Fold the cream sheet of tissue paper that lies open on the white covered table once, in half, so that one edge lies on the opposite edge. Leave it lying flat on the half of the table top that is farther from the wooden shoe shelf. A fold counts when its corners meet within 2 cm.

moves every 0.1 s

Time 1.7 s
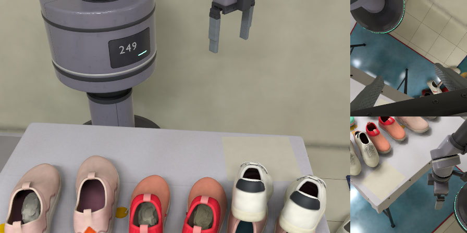C537 R540618484500600500576500565110e496487505

hold
R501501492500502500500
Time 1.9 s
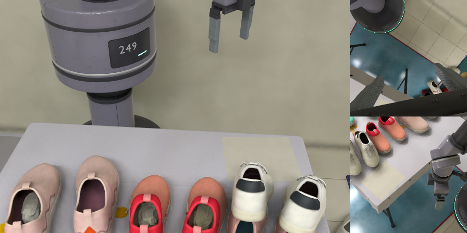C537 R540618484500600500576500565110e496487505

R504502479500505500500
R507504466500509500500
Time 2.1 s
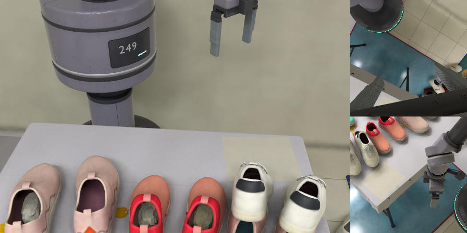C537 R541619478500600500579500561110e496488503

R508505456500512500500
R509507451499513500500
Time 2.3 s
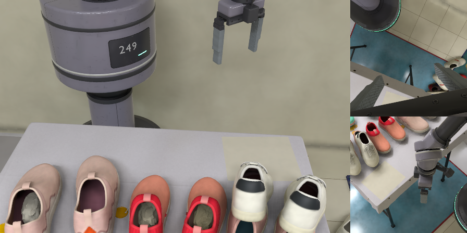C537 R543620468500600501585500553110e498491497

R510509449499513500500
R510511449499513500500
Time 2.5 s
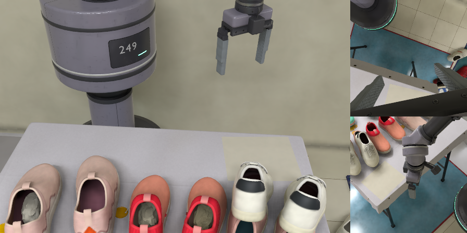C537 R545622457499600501590500544110e500496491

R509513449499513499500
R509515450499513499500
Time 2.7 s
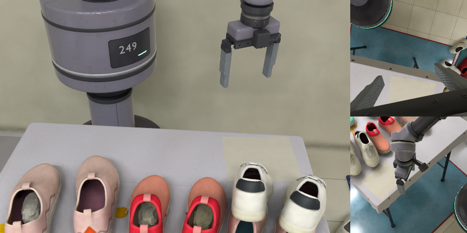C537 R547625446500600501594500535110e502502485

R510517451498514500500
R510520452498514500500
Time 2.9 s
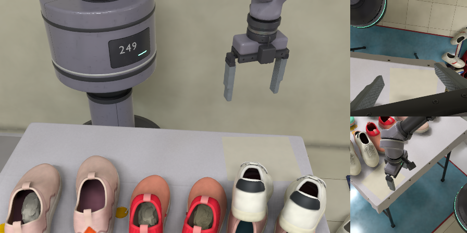C537 R549629436499600501597501525110e504509479

R509523454499513499500
R508527456499513499500
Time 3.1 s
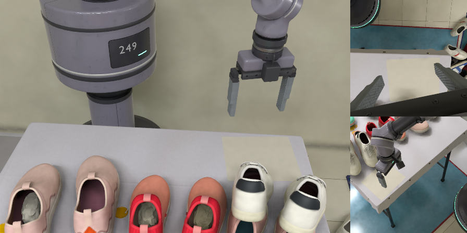C537 R551634426499600502599500515110e505518473

R508531458498513499500
R507530465498512499500
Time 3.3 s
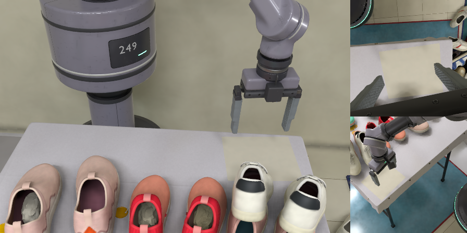C537 R553641418499600501600501506110e506528467

R506525475498509499500
R503516486498505499500
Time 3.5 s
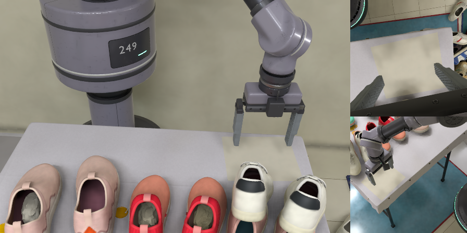C537 R553646413499600501600501500110e507537464

hold
R501501499
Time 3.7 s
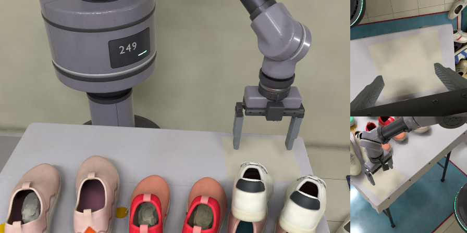C537 R553647413500600500600500499110e507539464

hold
hold
hold
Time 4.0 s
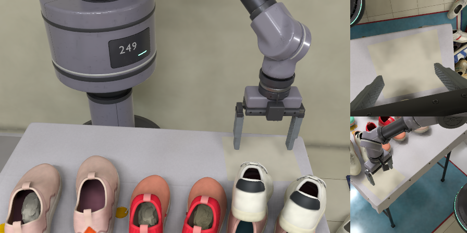C537 R554647413500600500600500499110e507539464

R501512502
R501524503
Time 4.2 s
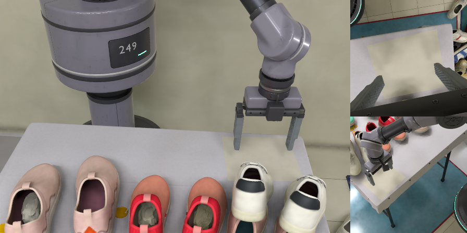C537 R554649413500600500600500499110e507540464

R500523502
R500515501
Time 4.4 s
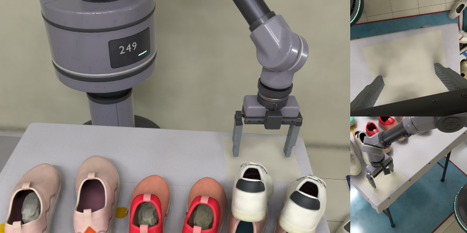C537 R554654413500600500600500499110e508544464

R500510501
R500507500
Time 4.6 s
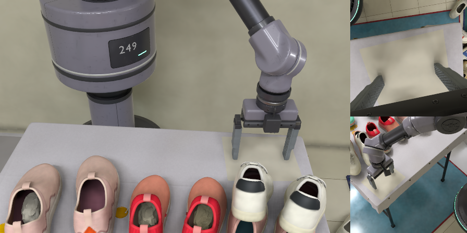C537 R554656414500600500600500499110e508546463

hold
hold
hold
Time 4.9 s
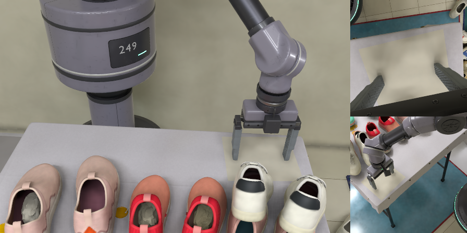C537 R554656414500600500600500499110e508546463

R500502505500504500500
R501502510500508500490
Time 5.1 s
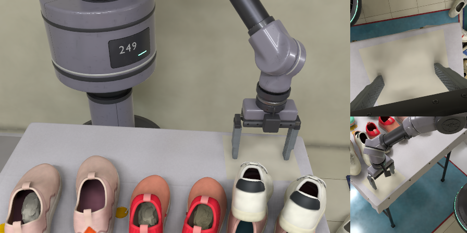C537 R554656415500600500600500495110e508545464

R501502508500506500490
R500502503501502500490
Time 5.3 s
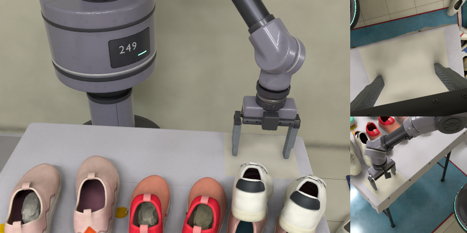C537 R554656416500600500600500492105e509543464

hold
R500502501500500500490
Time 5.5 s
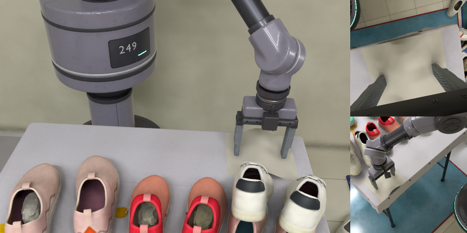C537 R554656416500600500600500491097e509544464

R500502501500500500490
R500502500500500500490
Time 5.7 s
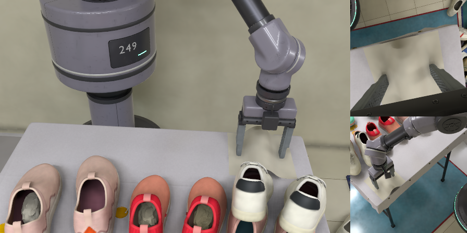C537 R554656416500600500600500491081e509544464

R499502500500500500490
R499502500500500500490
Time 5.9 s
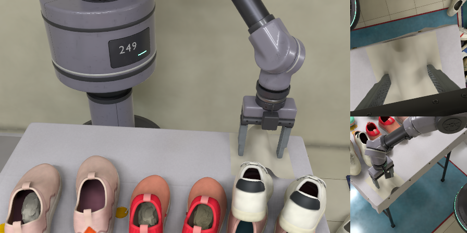C537 R554656416500600500600500491072e509543464

R500502500500500500490
R500502500500500500493
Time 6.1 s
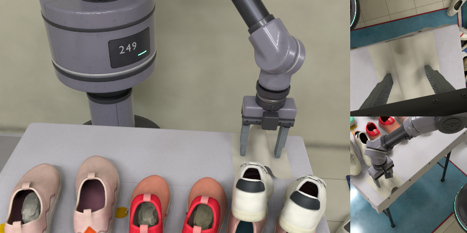C537 R554656416500600500600500491064e509543464

hold
R500501500
R500497500
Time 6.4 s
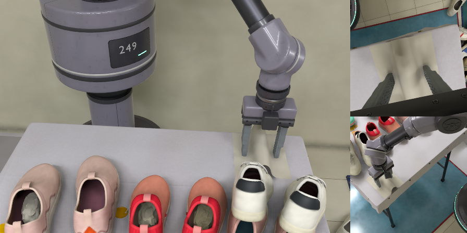C537 R554656416500600500600500491064e509543464

R500492500
R499489500
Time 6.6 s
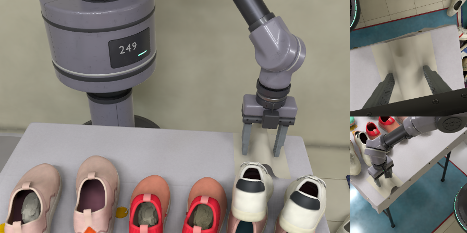C537 R554655416500600500600500491064e509542465

R500488500500500500495
R500489500
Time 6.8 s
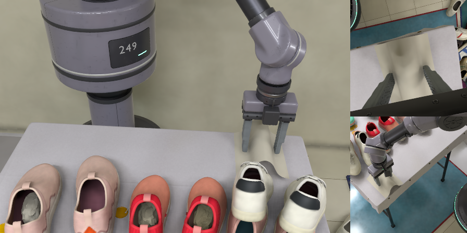C537 R554652416500600500600500491064e508540465

R500491500500500500490
R500493500500500500490
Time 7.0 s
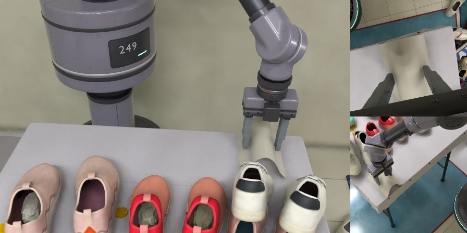C537 R554650416500600499600500491060e508538465

R500494500501500500490
R500495500501500500490
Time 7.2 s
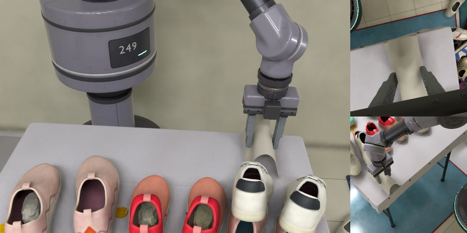C537 R554649416500600500600500491050e508537465

R500495500500500500490
R500496500500500500490
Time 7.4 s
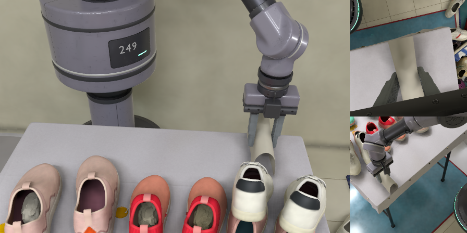C537 R554648416500600500600500491041e508537465

R500496500500500500490
R500497500500500500490
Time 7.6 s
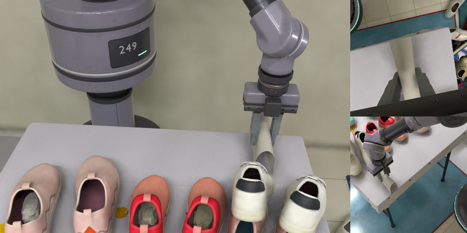C537 R554647416500600500600500491031e508536465

R500498500500500500490
R500499500500500501490
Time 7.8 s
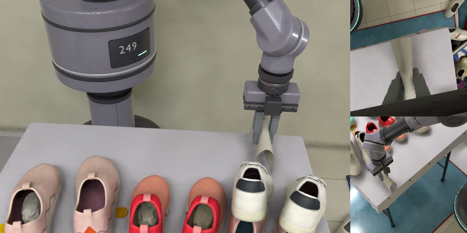C537 R554646416500600500600500491021e507536465

R500500500500500501490
R500500500500500500493
